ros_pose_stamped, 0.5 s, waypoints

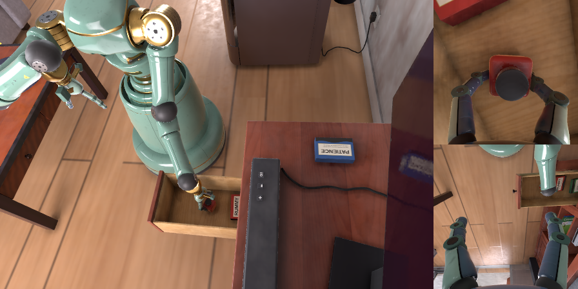R 358 7 788, -1 0 -100, 0 100 0, 83, tips 0 -50 96, 0 49 97. L 433 260 286, 11 28 -95, 93 -38 -1, 33, tips 0 26 96, 0 -18 97. Camera 775 493 1337, -49 -19 -85, -13 98 -15
right_pose: {position: {x: 0.3582, y: 0.0074, z: 0.7877}, orientation: {x: 0.001, y: -1.000, z: 0.001, w: 0.003}}
right_gripper: {position: 0.0832}
right_thumb: {thumb_x: 0.0000, thumb_y: -0.0495, thumb_z: 0.0964}
right_index: {index_x: 0.0000, index_y: 0.0490, index_z: 0.0969}
left_pose: {position: {x: 0.4331, y: 0.2604, z: 0.2864}, orientation: {x: -0.820, y: -0.552, z: -0.126, w: 0.088}}
left_gripper: {position: 0.0335}
left_thumb: {thumb_x: 0.0000, thumb_y: 0.0262, thumb_z: 0.0959}
left_index: {index_x: 0.0000, index_y: -0.0182, index_z: 0.0966}

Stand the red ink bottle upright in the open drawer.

right_pose: {position: {x: 0.3577, y: 0.0074, z: 0.7889}, orientation: {x: 0.001, y: -1.000, z: 0.001, w: 0.002}}
left_pose: {position: {x: 0.4340, y: 0.2610, z: 0.2879}, orientation: {x: -0.819, y: -0.552, z: -0.130, w: 0.086}}
left_gripper: {position: 0.0188}
left_thumb: {thumb_x: 0.0000, thumb_y: 0.0000, thumb_z: 0.0865}
left_index: {index_x: 0.0000, index_y: 0.0166, index_z: 0.0756}
